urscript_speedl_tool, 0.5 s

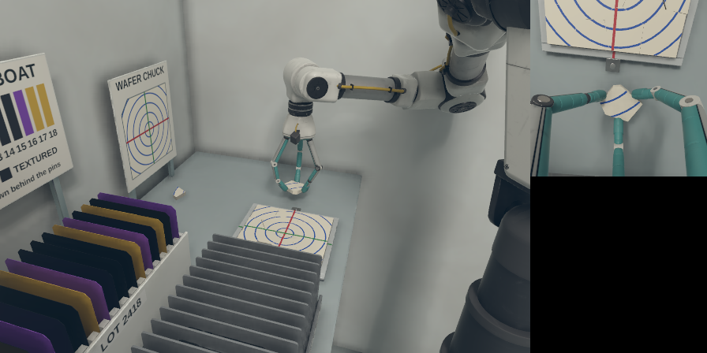R 88 490 880, 0 100 1, -75 -1 66, 43, tips 0 -27 198, 25 14 199, -24 14 199. Base. Camera 1337, 1 47 88, 100 -1 0

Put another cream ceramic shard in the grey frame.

speedl(in_tool([0.220, -0.026, 0.001, 0.00, 0.01, -1.69]), a=5)
rq_move(214)
set_thumb([0.000, -0.002, 0.002])
set_index([-0.003, 0.004, 0.000])
set_middle([0.000, 0.000, 0.000])
set_base([0.000, 0.000, 0.000])
